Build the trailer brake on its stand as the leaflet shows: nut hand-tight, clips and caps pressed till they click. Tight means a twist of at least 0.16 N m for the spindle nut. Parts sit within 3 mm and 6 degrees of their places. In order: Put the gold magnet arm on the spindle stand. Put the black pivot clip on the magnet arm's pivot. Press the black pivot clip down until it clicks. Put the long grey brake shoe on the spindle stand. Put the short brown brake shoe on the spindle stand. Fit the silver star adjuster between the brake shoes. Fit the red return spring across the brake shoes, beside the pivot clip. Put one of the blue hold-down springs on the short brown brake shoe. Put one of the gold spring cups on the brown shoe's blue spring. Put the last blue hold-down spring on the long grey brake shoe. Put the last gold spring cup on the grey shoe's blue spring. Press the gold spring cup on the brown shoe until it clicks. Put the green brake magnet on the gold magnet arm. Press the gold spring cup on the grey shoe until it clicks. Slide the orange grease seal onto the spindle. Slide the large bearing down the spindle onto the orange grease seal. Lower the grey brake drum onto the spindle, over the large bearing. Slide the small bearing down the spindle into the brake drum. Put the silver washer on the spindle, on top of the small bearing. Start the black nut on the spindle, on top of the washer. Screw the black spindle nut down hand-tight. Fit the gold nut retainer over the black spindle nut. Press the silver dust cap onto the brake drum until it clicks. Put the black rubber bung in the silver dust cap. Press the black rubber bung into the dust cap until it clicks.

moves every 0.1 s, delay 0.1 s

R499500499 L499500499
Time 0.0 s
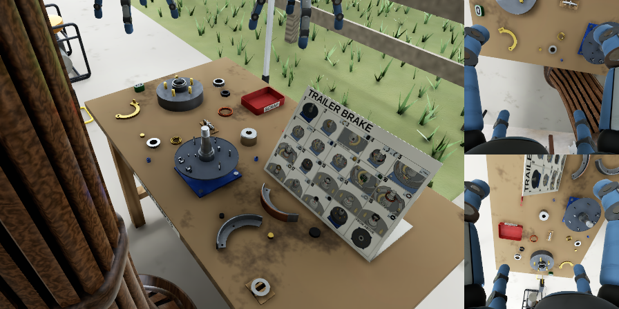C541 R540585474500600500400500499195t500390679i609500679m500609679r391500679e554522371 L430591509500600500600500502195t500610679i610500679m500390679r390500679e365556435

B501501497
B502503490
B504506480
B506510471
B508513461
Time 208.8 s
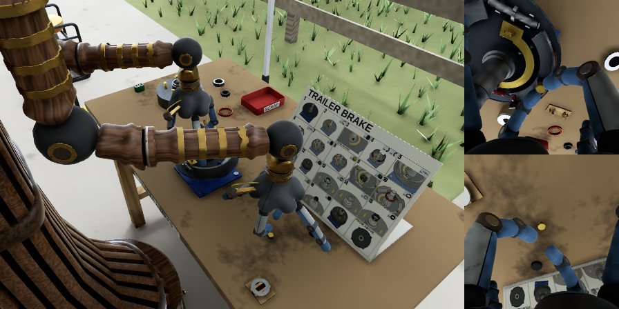C541 R526685391500600500556500583025t500477663i646500658m500522663r355500658e425599375 L469674468500600500404500473014t500517663i631500669m500484662r365500667e366598467

R499512500 Lt500504500m500497500
R499507500
Lt500503500
hold
hold
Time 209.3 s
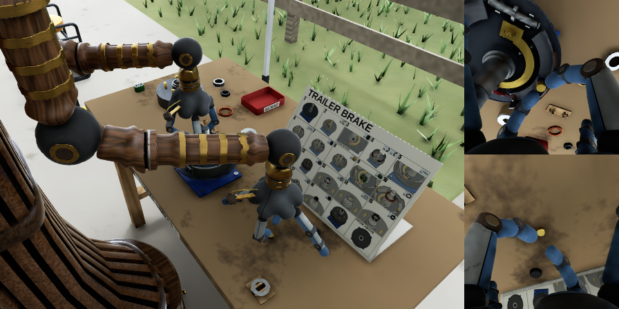C541 R526690391500600500556500583026t500477663i646500658m500523663r354500658e426599375 L469674468500600500404500473022t500522662i631500669m500481662r367500668e366598467

Lt500499500
R499503499 L499500500
R500505499 L499499500
R500506499 Li505500496m500499500r495500496
R500506500 L499499499i510500493r491500493
R499506500 Li511500492r491500493
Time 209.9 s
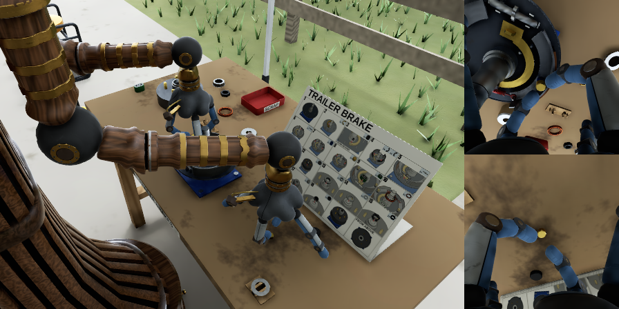C541 R526692391500600500556500583026t500477663i646500658m500523663r354500658e426599375 L469673468500600500404500473022t500522662i634500667m500480662r364500666e366598467

R499505500 L499499500i509500493m500499501r493500494
R499505499 L499499500r496500496
R499506499 L499499500i503500497r496500497
R499506500 L499499499r495500496
R500506500 L499499499r496500496
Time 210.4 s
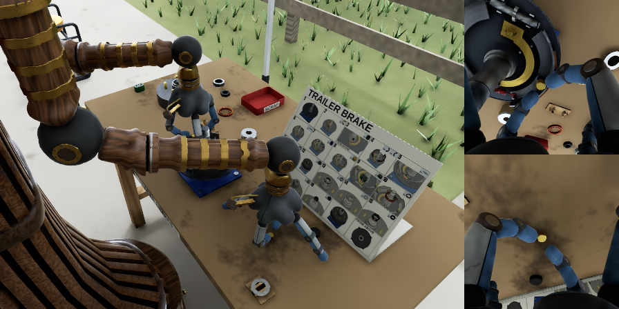C541 R526695391500600500556500583026t500477663i646500658m500523663r354500658e427599374 L469672468500600500404500473023t500522662i645500659m500479663r357500660e366598467

R500506500 L499498499
R499505500 L499498500r499500499
R498505500 L499498500r496500496
R499505500
R499504500 Lr496500496
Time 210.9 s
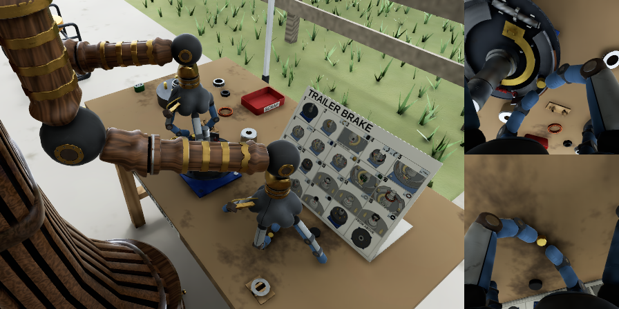C541 R526698391500600500556500583026t500477663i646500658m500523663r354500658e428599374 L469671468500600500404500473023t500522662i646500658m500479663r357500660e366598467

R499503500
R499503499
R499502499
R499502500
R499503500
R499500500
hold
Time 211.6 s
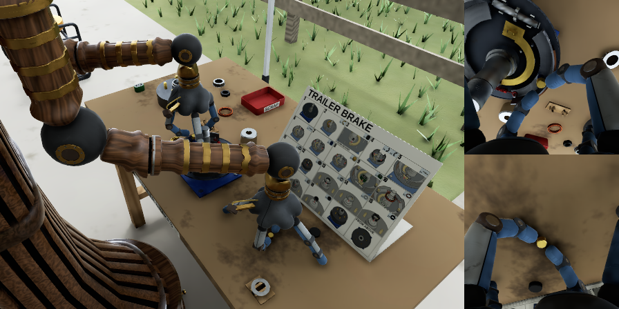C541 R526699391500600500556500583025t500478662i646500658m500522662r354500658e428599374 L469671468500600500404500473023t500522662i646500658m500479663r357500660e366598467

hold
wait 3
Rt500503500m500497500
R499501499t500505500m500495500
Rt500505500m500495500
R498502500t500505500m500495500
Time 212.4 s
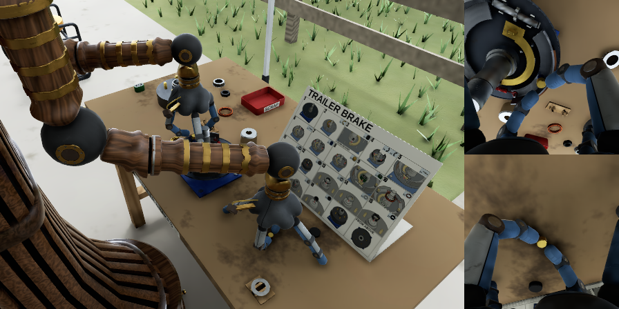C541 R526699391500600500556500583018t500481663i646500658m500519663r354500658e428599374 L469671468500600500404500473023t500522662i646500658m500479663r357500660e366598467

Rt500505500m500495500
Rt500500501m499500500
Rt500501499i499500501m500497498r501500501
R499502500t500503497i495500504m500494495r506500505
Ri491500508r508500506
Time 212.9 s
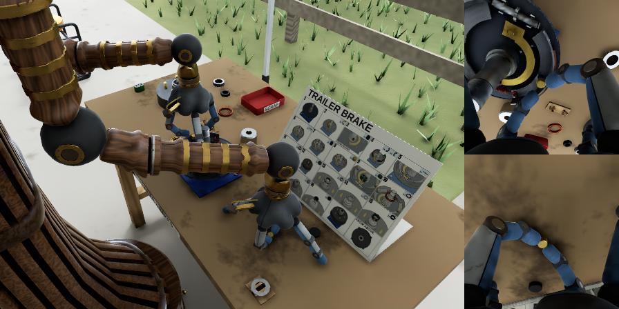C541 R526699391500600500556500583013t500484663i645500658m500517663r355500658e428599374 L469671468500600500404500473023t500522662i646500658m500479663r357500660e366598467

Rm500494497r508500506
Rt500502499i492500506m500497499r508500506
Ri494500504r507500505
Rr507500505
Ri493500505m500496497r508500505
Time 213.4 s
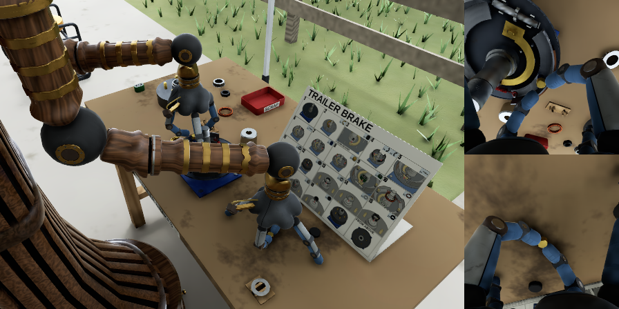C541 R526699391500600500556500583012t500485662i637500665m500516663r363500664e428599374 L469671468500600500404500473023t500522662i646500658m500479663r357500660e366598467

Rt500503498i492500505m500495497r508500505
Rm500494496r508500505
Ri492500505r508500505
Rt500504498i492500505r508500505
Ri492500505
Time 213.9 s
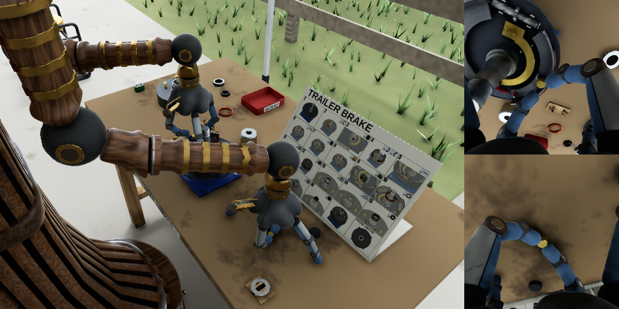C541 R526699391500600500556500583011t500485662i635500666m500515662r366500666e428599374 L469671468500600500404500473023t500522662i646500658m500479663r357500660e366598467

Lt500497501m500504500r497500498
R498501499 Lt500496501m500505500
R498499499 Lt500495500m500505500
R499497499i492500505m501495497r508500505 Lt500495500m500506500
R499495500i492500505r508500505 Lt500495500m500505500
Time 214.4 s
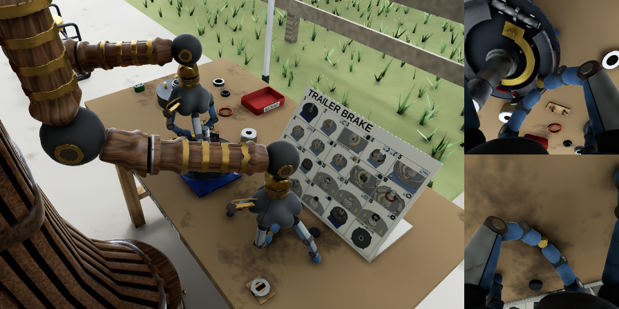C541 R526698391500600500556500583011t500485663i631500669m500515662r369500668e428599374 L469671468500600500404500473013t500517663i646500658m500484663r355500658e366598467

R499493500i492500505r507500504 Lt500495500m500506500
R500491500t500502498i492500504m500497498r505500503 Lt500495500m500506500
R500487500i499500501m500498499r501500501 Lt500495500m500506500
R500483500i505500497r496500499 Lt500495500m500504499
R499478500i508500496r494500497 Lt500497498i499500501m500505497r501500501
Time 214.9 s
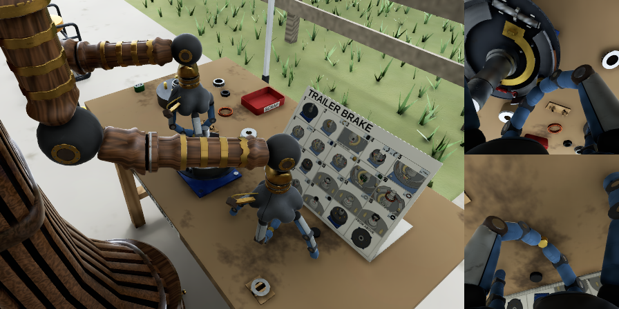C541 R526692391500600500556500583012t500485663i622500674m501516663r377500673e426599374 L469671468500600500404500473000t500509663i646500658m500492664r354500657e366598467

R500475500i507500496r495500497 Lt500492494i495500505m500513490r506500505
R499476500 Lt500487489i492500506m500521482r508500506
R499480500i500500499m499496497r500500499 Lt500485486i492500506m500524477r508500506
R499489500t500503498i497500502m499495497r503500502 Li492500506m500524478r508500506
Ri494500503r505500503 Li492500505r508500505
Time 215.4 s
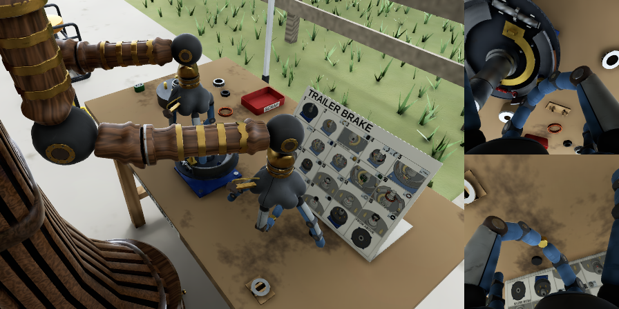C541 R526680391500600500556500583012t500485662i628500670m500516663r372500670e424599375 L469671468500600500404500473000t500507662i637500664m500494662r362500664e366598467

Rt500502499i496500502m500497498r503500502 Lt500486488i492500505r508500505
Ri501500500r499500500 Li492500505r508500505
Ri505500498r496500498 Li492500505r507500504
Ri505500497r496500497 L499501500i492500505r507500504
Ri503500498r497500498 L499502500i491500504r507500504
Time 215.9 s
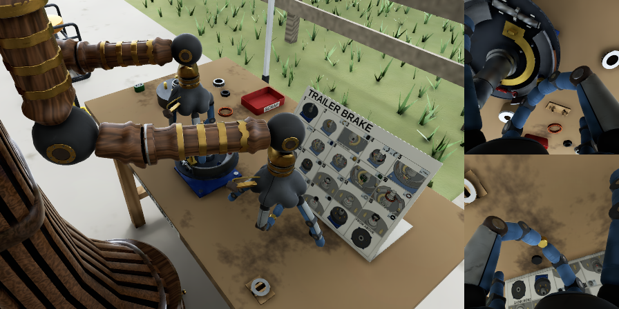C541 R526680391500600500556500583012t500485663i629500671m500516663r372500671e424599375 L469671468500600500404500473000t500507662i625500672m500494662r374500671e366598467

L499503500i492500504r506500503
Lr506500503
L499502500r505500503
Ri501500499r499500499 L499502499
L499502499i499500500
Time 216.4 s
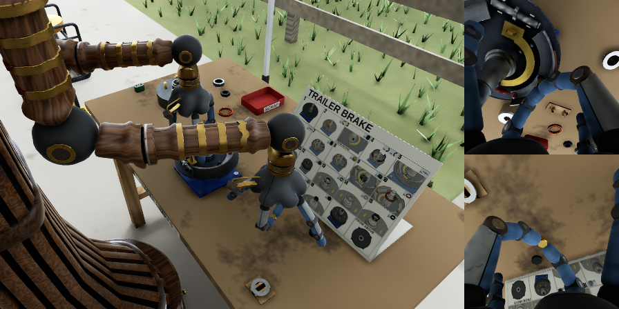C541 R526680391500600500556500583012t500485663i631500669m500516663r370500669e424599375 L469672468500600500404500473000t500507662i616500677m500494662r383500676e366598467

L499502500
L499503500
L499503500
L499503500
L499504500
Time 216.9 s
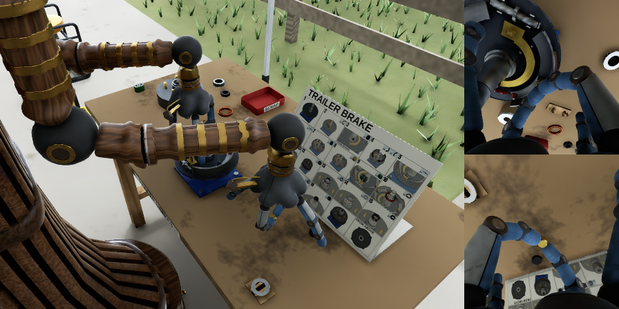C541 R526680391500600500556500583012t500485663i631500669m500516663r369500668e424599375 L469673468500600500404500473000t500507662i615500677m500494662r384500677e366598467

hold
L499505500
hold
Rm501498499 L499506500
L499507500
Lm500523480
L498508500
hold
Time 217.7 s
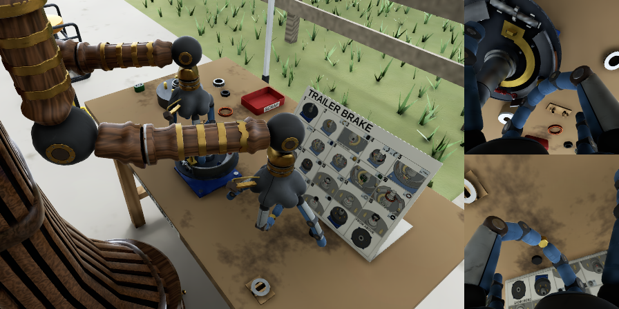C541 R526680391500600500556500583012t500485663i631500668m501516663r369500668e424599375 L470673468500600500404501473000t500507661i615500677m500494661r384500677e366598467

L498509500
hold
L499501500500500500500
hold
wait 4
R498500501 L497497500
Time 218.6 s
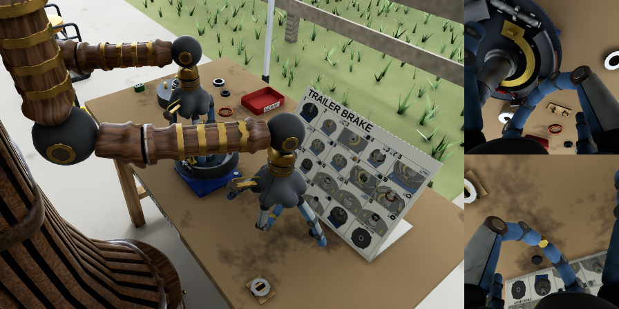C541 R526680391500600500556500583012t500485663i631500668m501516663r369500668e424599375 L470673468501600500404501473000t500507662i615500677m500494662r384500677e365598467

R497498502 L496490501500500501500t500491493i505500498m500516486r496500498
R496495504 L493484505t500509504i515500492m501494500r483500491
R495494506 L489481510t500528511i525500485m501471508r483500491
R493492508 L483483517t500530510m500472509r480500487
R491490509 L477485524t500519505i514500490m500472509r486500490
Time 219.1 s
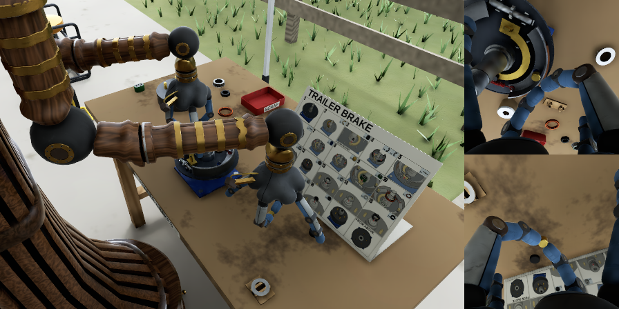C541 R525678393500600500556500583012t500485663i631500668m501516663r369500668e423599375 L467666471500600500404500473011t500518667i630500670m500487664r371500670e363599466

R490488511m499497498 L471490529t500510501i508500493r489500491
R489488513 L468495532r493500494
R488488514 L466498533t500503500i503500497
R487489516 L466499534t500502501m500499500
R486490517 L467499534t500499499
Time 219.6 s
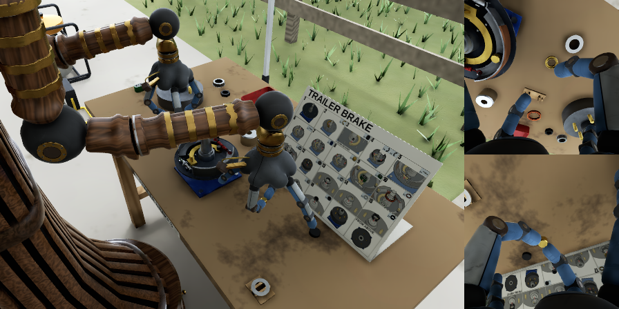C541 R520671399500600500556500583012t500485663i631500668m500516663r369500668e419598375 L452661487500600500404500473061t500540672i645500658m500460672r355500659e352598461

R486492518 L468500535501498500500
R485494518 L469501537501496500500t500500499
R485494519 L471502538500495501500t500501501
R485496519 L473502539500495501500t500501501
R484498520 L475503541501494501500
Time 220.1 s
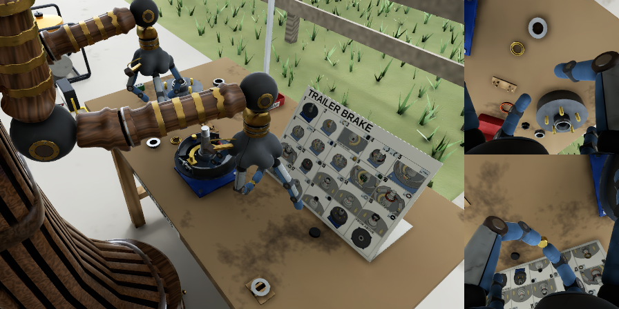C541 R512666410500600500556500583012t500485663i631500668m500516663r369500668e414598376 L435660507501600499405500468061t500540672i646500657m500459672r354500657e345598457

R484498520 L475503542501493501500
R484497520 L475503541501493501500
R484498520 L474504541501492500500
R485499520e495499503 L474504540501492500500
R485499520 L475504540501493501500
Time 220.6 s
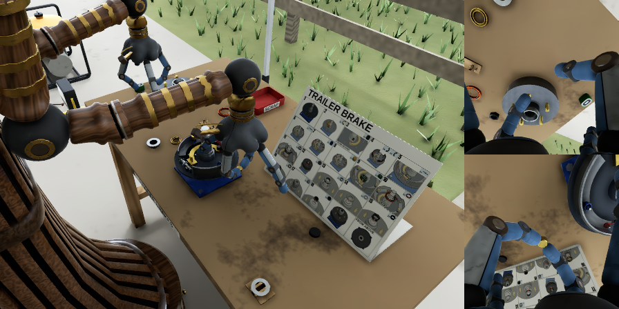C541 R504665421500600500556500583012t500485663i631500668m500516663r369500668e411597376 L422662531500600500410500457062t500541672i646500657m500459672r354500657e347598459

R485500519 L476504541501493501500
R484503518 L476504540500493500500
R485505516 L477505540501494500500
R486507514 L479509539501495501500
R488508512 L482513538501496501500
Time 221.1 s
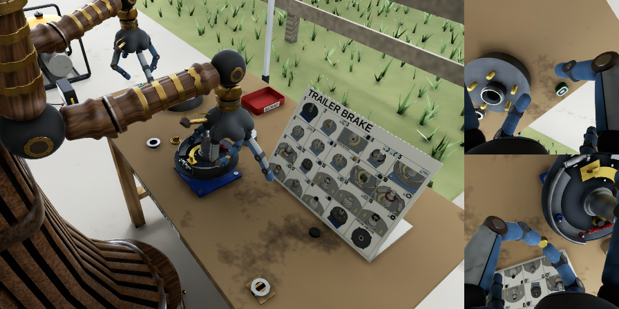C541 R496665432500600500556500583012t500485663i631500668m500516663r369500668e409597376 L409664554500600499416499445062t500541672i646500657m500459672r354500657e354599467

R490509510 L484519537501497500500
R492509508 L486523535
R494509505501501500500 L489523531
R495508503 L492520526
R497506501 L494515518
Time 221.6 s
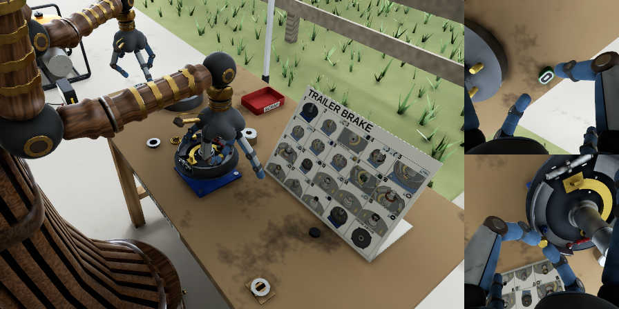C541 R492670438500600500556500583012t500485663i631500668m500516663r369500668e408597376 L401674574500600499419499442062t500541672i646500657m500459672r354500657e362598479

R499504500 L496509510
R499503499 L498504504
hold
L499501499
Rt500501499m501497498
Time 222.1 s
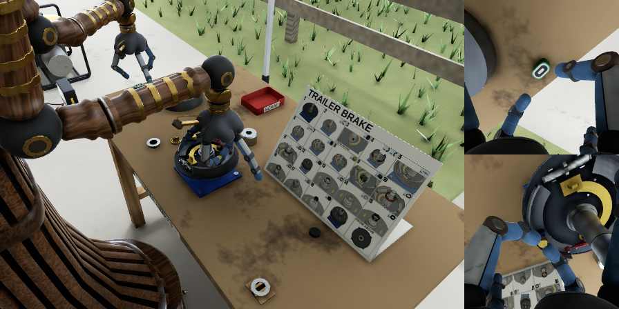C541 R491672438500600500556500583012t500485663i631500668m500516663r369500668e407597376 L400679580500600500419499442062t500541672i646500657m500459672r354500657e365597483

Lt500495504m500506501
Lt500493504
Lt500496504m500506501
Lt500501503m500505501
Lm500503502
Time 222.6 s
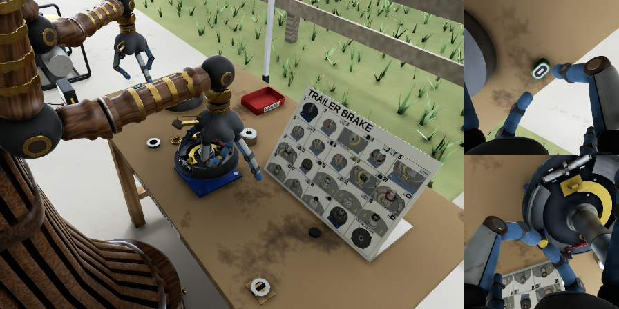C541 R491672438500600500556500583012t500484663i631500668m501516663r369500668e407597376 L400679580500600500419500442051t500535677i646500657m500465673r354500657e365597483

Lm500501502
Lm500498503
Lm500497503
Lm500497503
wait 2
R500501499 L500501499
R500502498 L500504499
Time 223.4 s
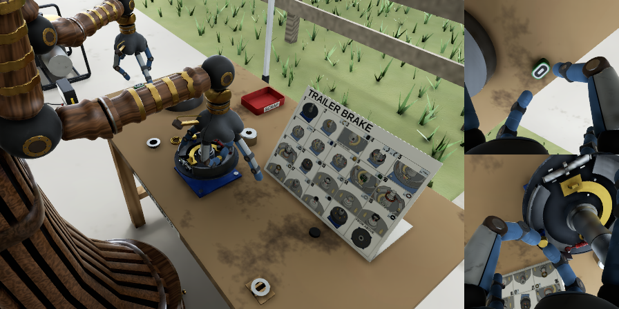C541 R491672438500600500556500583012t500484663i631500668m501516663r369500668e407597376 L400679580500600500419500442055t500538679i646500657m500463679r354500657e365597483

R500502498 L499506499500499500500
R500502499 L499506499
R500502499 L499505499
R500502499 L500506499
R499502499 L500506499
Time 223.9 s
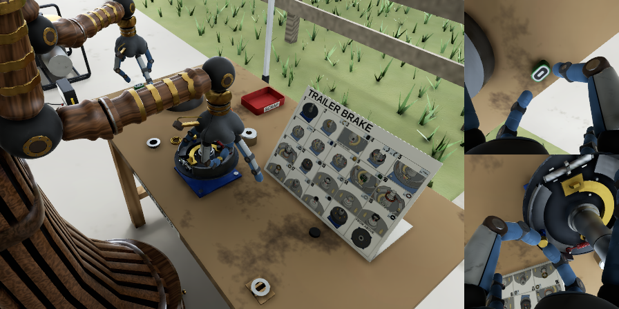C541 R491672438500600500556500583012t500484663i631500668m501516663r369500668e408597376 L400682580499600500419499441055t500538679i646500657m500463679r354500657e365597483

R499502499 L500506499
R500502499 L499506499
R500502499 L499505499501499500500
R500502499 L500505499
R499502499 L500506499
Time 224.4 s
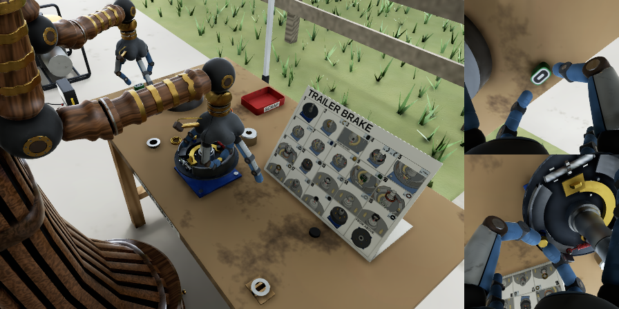C541 R491673438500600500556500583012t500484663i631500668m501516663r369500668e408597376 L400685580499600500420500440055t500538679i646500657m500463679r354500657e365597484

R499502499 L500506499
R499502499 L499506499
R500502499 L499506499
R500502499 L500506500
R499500499 L500499499
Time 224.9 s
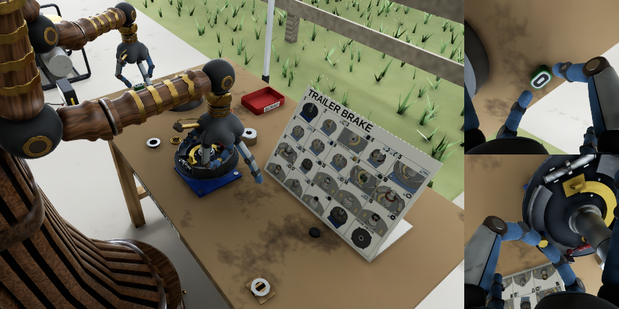C541 R491674438500600500556500583012t500485662i631500668m501516663r369500668e408597376 L400688580499600500420500440055t500538679i646500657m500463679r354500657e365597484

hold
hold
R500501499
hold
Rt500502499m499497498
Rt500501499
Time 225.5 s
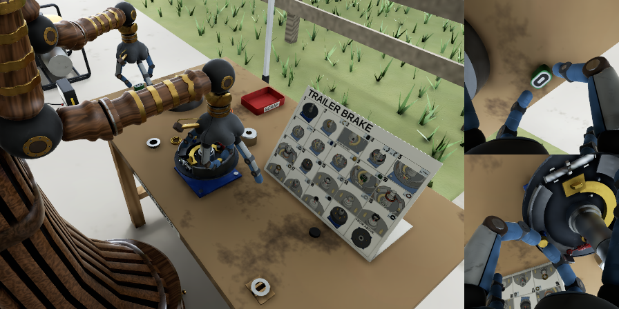C541 R491674438500600500556500583012t500485663i631500668m501516663r369500668e408597376 L400688580499600500420500440055t500538679i646500657m500463679r354500657e365597484

Rt500501500m500499500 L500503500500499499500
Rt500499500m501501500 L500505500
Rt500498500m501502500 L500506500
Rt500497500m500502499 L500506500
Rt500497500m500503500 L500506500
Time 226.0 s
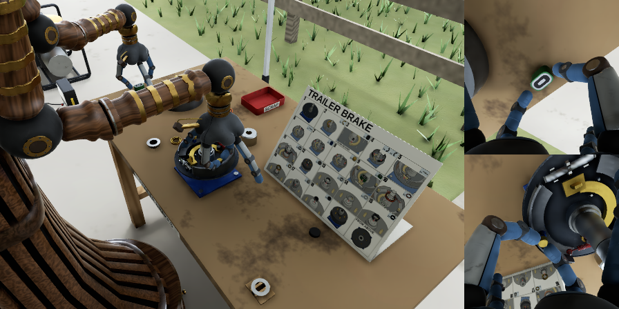C541 R491674438500600500556500583015t500483662i631500668m501518663r369500668e408597376 L400690580500600500420500440055t500538679i646500657m500463679r354500657e366597484

Rt500496500m500503500 L500506500
L499506499
L499505499
hold
L500501499
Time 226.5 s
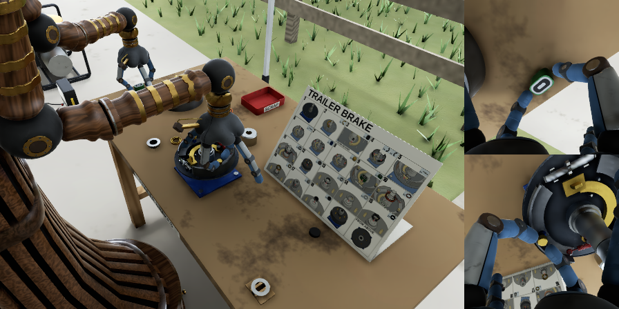C541 R491674438500600500556500583022t500479662i631500668m501521663r369500668e408597376 L400693580500600500420500440055t500538679i646500657m500463679r354500657e366597485

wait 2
Lt500492502m500506501
hold
Lt500489500m500506500
Lt500490498m500507500
Lt500487496m500508499
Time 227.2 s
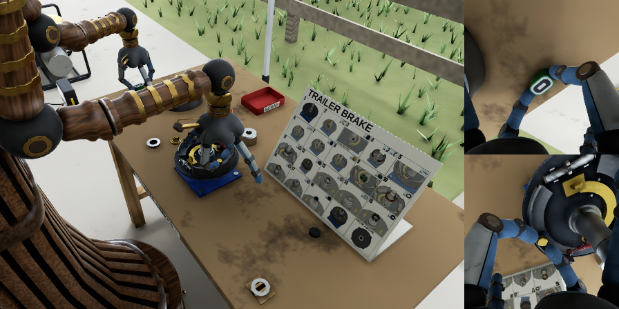C541 R491674438500600500556500583022t500479662i631500668m501521663r369500668e408597376 L400693580500600500420500440042t500530681i646500657m500468680r354500657e366597485

Lt500484495m500507500
Lt500483494m500508499
Lt500483493m500510498
Lt500486492
Lt500490492
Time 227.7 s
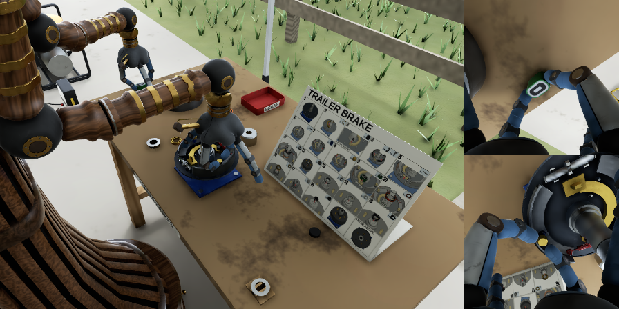C541 R491674438500600500556500583022t500479662i631500668m501521663r369500668e408597376 L400693580500600500420501440036t500519679i646500657m500463685r354500657e366597485

Lt500495493
hold
hold
R500499499 L499498499t500505505
R500497499t500501500 L499496499t500503505
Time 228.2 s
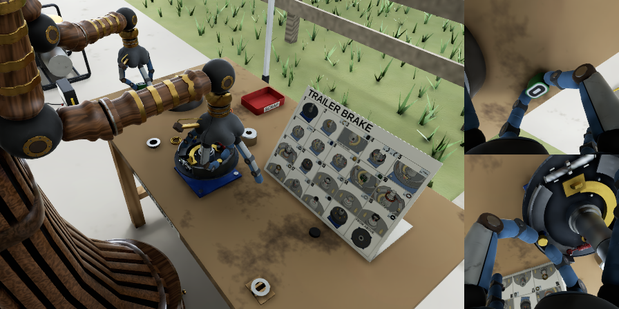C541 R491674438500600500556500583022t500479662i631500668m501521663r369500668e408597376 L400693580500600500420501440036t500519675i646500657m500463685r354500657e366597485

R499497499t500500501i505500496r495500496 L499492500t500501504
R499497499i510500493r490500493 L500488499t500497501m500509497
R499496499i511500492r490500493 L500484499t500493498m500508498
R498496500i509500493m499500500r492500494 L499481499t500489494
Rr495500496 L499477499
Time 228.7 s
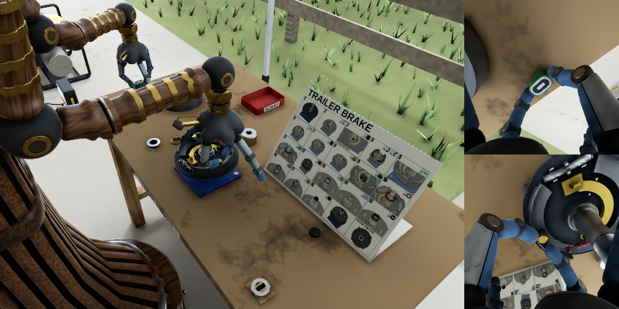C541 R491672438500600501556500583022t500479663i640500662m501521663r360500662e407597376 L400687580500600501420501440038t500527683i646500657m500469683r354500657e365597484

Ri503500497r496500497 L500477499
L500486499t500498497
Rr499500499 Lt500499496
L499500499t500498496
Ri501500500 Lt500495496m500509497
